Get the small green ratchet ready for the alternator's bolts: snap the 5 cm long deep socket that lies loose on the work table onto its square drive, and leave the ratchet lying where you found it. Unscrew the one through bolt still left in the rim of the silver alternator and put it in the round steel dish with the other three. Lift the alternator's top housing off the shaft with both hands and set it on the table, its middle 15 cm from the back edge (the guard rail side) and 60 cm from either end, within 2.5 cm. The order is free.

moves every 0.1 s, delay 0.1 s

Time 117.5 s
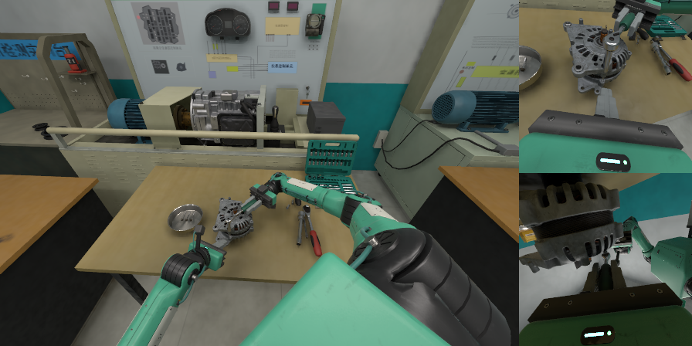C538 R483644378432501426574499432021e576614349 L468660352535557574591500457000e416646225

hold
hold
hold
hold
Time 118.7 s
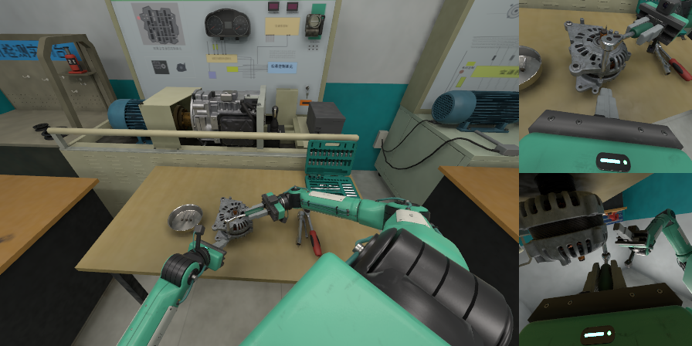C538 R487644372407499464536500407021e603608335 L468660352535557574590500457000e416646226

R503499488501517500500
R503499488501517500500e522499475
R502499488500517499500e519504472
R501499488500517500500e516508470
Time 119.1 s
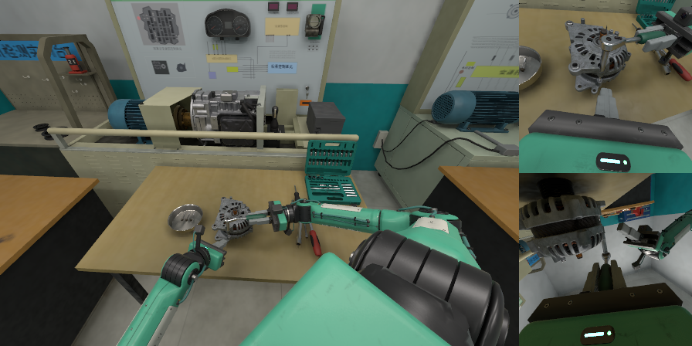C538 R488644368401499487513500401021e611607327 L468660353535557574590500457000e416646226

R500499488500517500500e512513468
R499499488500517500500e508519463
R498499488500517500500e504523459
R497499489501517500500e499527456
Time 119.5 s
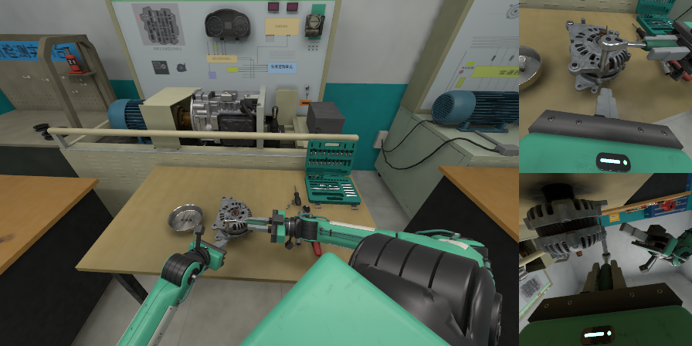C538 R488644362402500517483500402021e618615308 L468660353535557574590500457000e416646227

R497500489501517500500e494531452
R496500489500517500500
R495500489500518500500
R495499490501518500500
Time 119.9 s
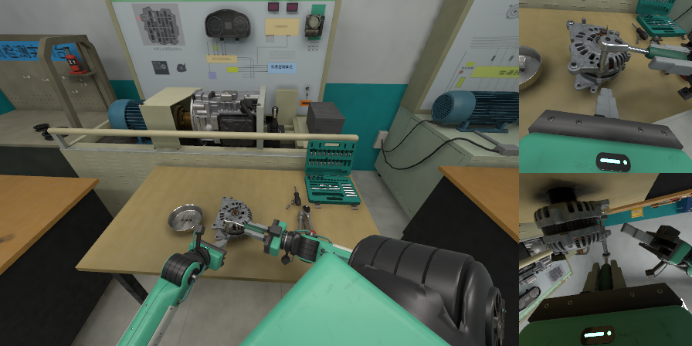C538 R486644358409500542458500409021e613629285 L468660353535557574590500457000e416646227

R494499490501517500500
R494499491501516500500
R496499495500511500500
R498499499
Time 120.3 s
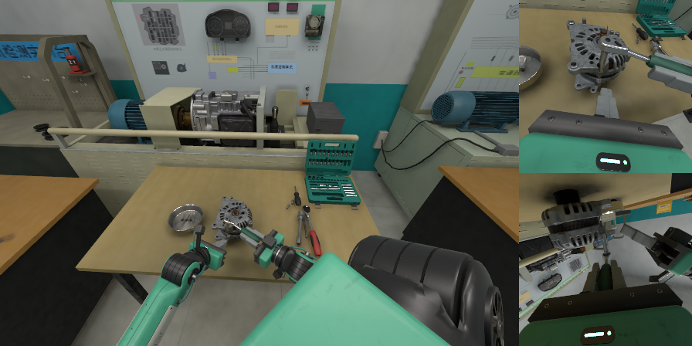C538 R485644355420500560440500420021e604639267 L468660353535557574590500457000e416646227

hold
hold
R503500505501493500500
R506499509501485500500
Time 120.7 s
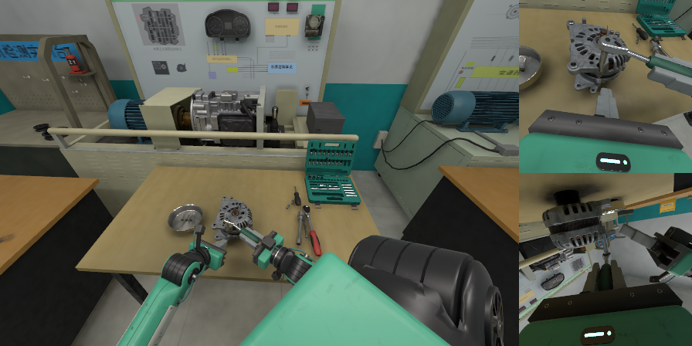C538 R485644356418500557443499418021e605638268 L468660353535557574590500457000e416646227

R507499512501481499500
R506499512500481499500
R504499511500482499500
R504499511501483499500
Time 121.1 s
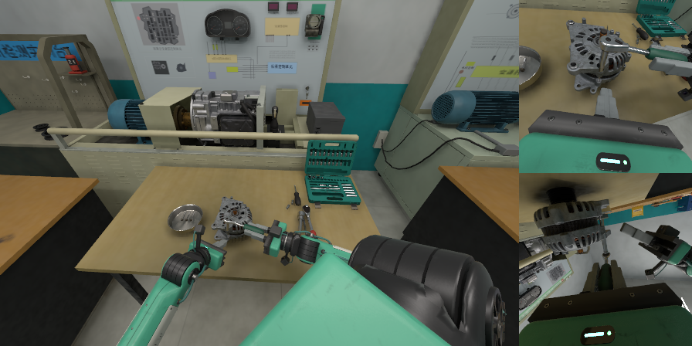C538 R487644359406499533467499406021e615626290 L468660353535557574590500457000e416646226

R503499511500482499500
R502498512500481499500
R502498512500481499500
R501498511500481499500
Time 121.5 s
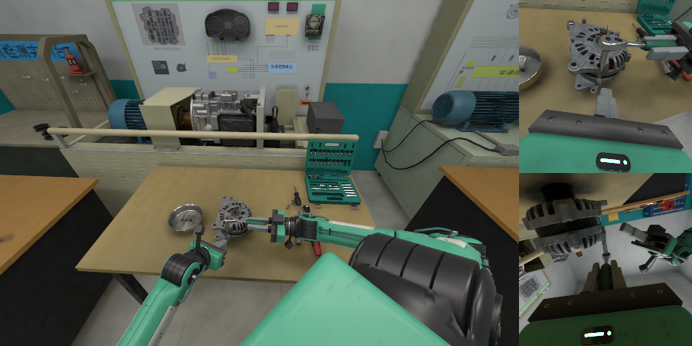C538 R488644365400499502498500400021e616609318 L468660353535557574591500457000e416646226

R500498510500480499500
R500499510500481499500
R499499511500481500500
R497499510500481500500
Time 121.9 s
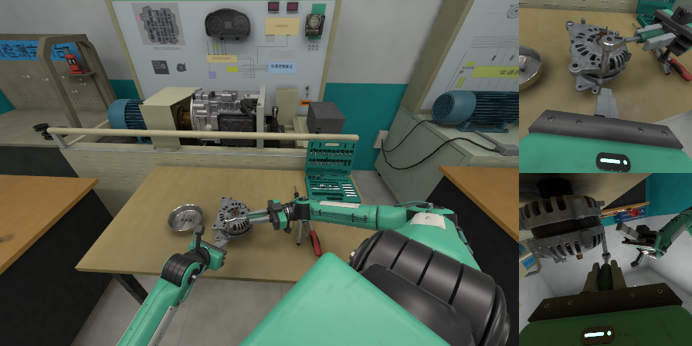C538 R488644370404499472528500404021e607606333 L468660352535557574590500457000e416646226

R495498510500481499500
R495499509500481499500
R494499508500481500500
R493499508500482500500
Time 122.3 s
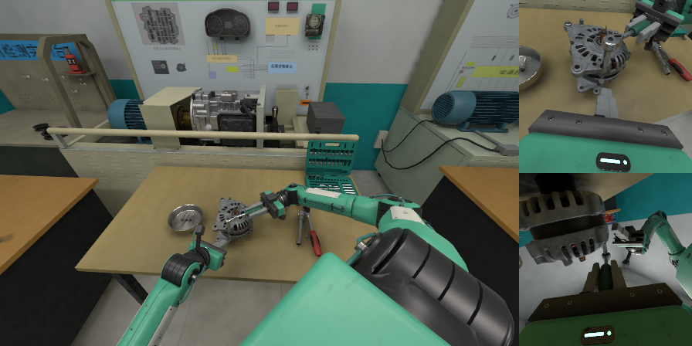C538 R486644375416500445555500416021e592611342 L468660352535557574591500457000e416646226

R492498507500482500500
R492498505500484500500
R497498499501497500500
R504499491501512501500
